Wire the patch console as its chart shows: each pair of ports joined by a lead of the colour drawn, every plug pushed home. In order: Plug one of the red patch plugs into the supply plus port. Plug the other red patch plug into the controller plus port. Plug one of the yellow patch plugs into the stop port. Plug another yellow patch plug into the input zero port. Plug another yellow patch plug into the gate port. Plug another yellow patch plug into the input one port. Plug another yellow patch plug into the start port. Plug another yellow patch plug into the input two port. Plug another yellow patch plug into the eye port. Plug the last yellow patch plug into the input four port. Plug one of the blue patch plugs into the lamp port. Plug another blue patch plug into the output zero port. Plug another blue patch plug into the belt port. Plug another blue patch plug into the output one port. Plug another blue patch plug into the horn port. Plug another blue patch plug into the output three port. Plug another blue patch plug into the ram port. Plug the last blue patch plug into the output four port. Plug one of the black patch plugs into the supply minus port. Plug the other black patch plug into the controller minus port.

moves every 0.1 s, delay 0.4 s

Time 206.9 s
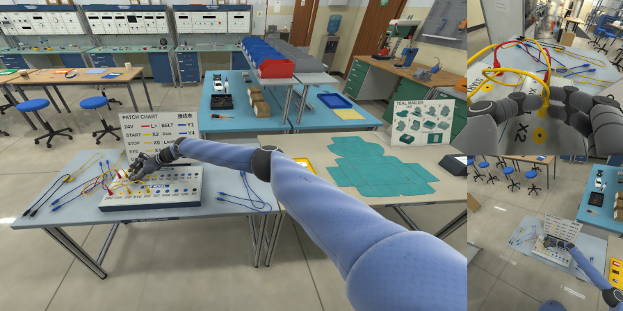C539 R367673427412546494487489598006t500484657i515511659m485514659e528603365 E495538

R501500498
R503503498
R506503499
R511498501
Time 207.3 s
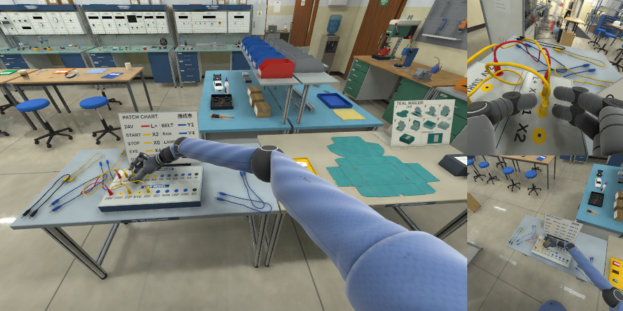C539 R367673427412546494487489598022t500477659i515521660m485522660e528603365 E495538

R516490502
R520482501500500498500
R523473501500500497500
R523461502500500495500e522471512
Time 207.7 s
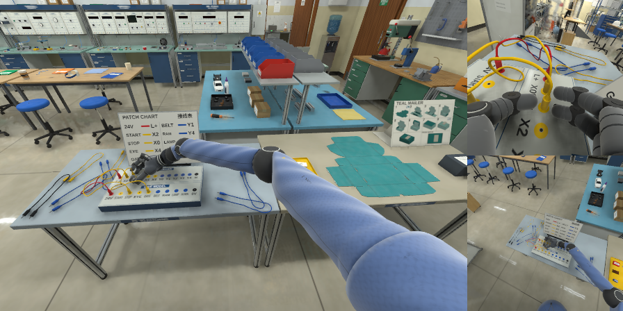C539 R368674427412546494487489598022t500477658i515521660m485521660e530603365 E495538

R522452504501500493500e519460513
R522444504501500492500e517453513
R522443503501500491500e515451510
R521447502501500492500e511456508
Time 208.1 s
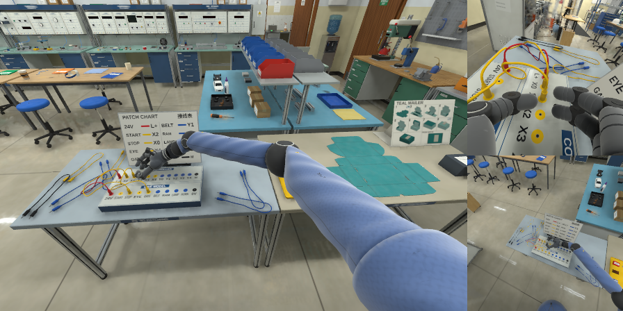C539 R378665428413549495488489599022t500477658i515521660m485521660e540600368 E495538

R517456500500500493500e508464504
R511470500500500495500e502474503
R505483499500499497500
hold
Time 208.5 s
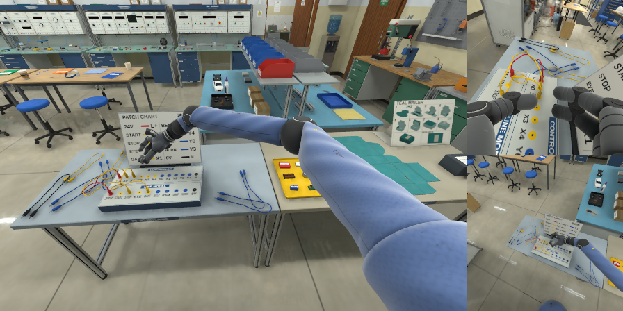C539 R388642430419559497488488599022t500477658i515521660m485521660e551581373 E495538

R500498499
hold
hold
E506500
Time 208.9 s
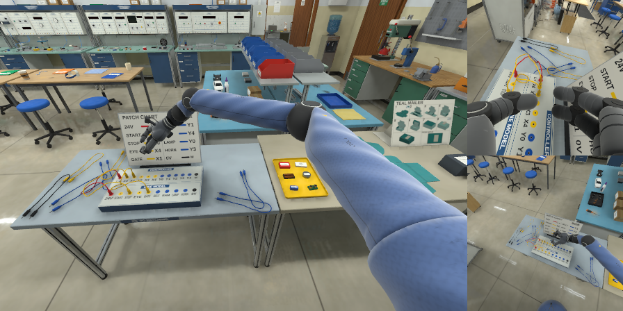C539 R393631430423563497487489598022t500477658i515521660m485521660e554569375 E495538

E526500
E553500
E573500
E573500
